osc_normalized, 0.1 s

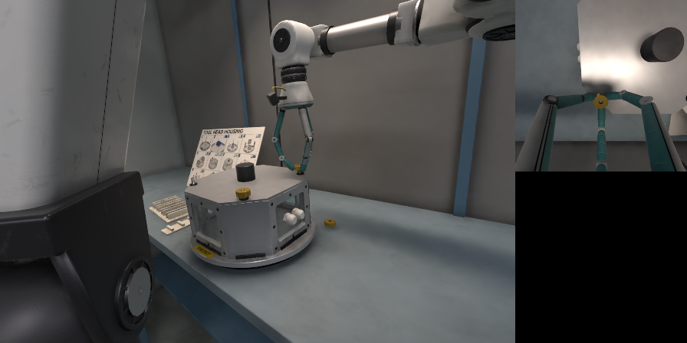R 446 -274 182, 0 0 -100, 97 24 0, 23, tips 0 -18 199, 15 8 199, -15 10 199. Base. Camera -143 -169 328, 97 1 -25, -2 -99 -10

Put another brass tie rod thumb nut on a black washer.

[0.008, -0.001, -0.004, 0.001, 0.000, -0.325, 0.91, 0.000, 0.000, 0.000, -0.004, 0.006, 0.000, -0.006, -0.005, 0.003, 0.000, 0.000, 0.000]
